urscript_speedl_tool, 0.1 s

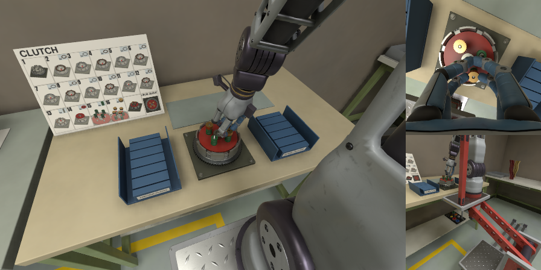R 69 394 377, -15 97 17, 75 0 66, 0, tips 19 -4 145, 18 5 146, -18 16 145, -18 -16 146. Base. Head -19 49. Camera 1374, 0 76 65, 100 0 0

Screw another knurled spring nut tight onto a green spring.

speedl(in_tool([-0.003, 0.019, 0.001, -0.29, -0.01, 1.28]), a=5)
rq_move(255)
set_thumb([0.000, 0.000, 0.000])
set_index([0.000, 0.000, 0.000])
set_middle([0.000, 0.000, 0.000])
set_ring([0.000, 0.000, 0.000])
set_base([0.000, 0.000, 0.00])
set_head([0.00, 0.00])
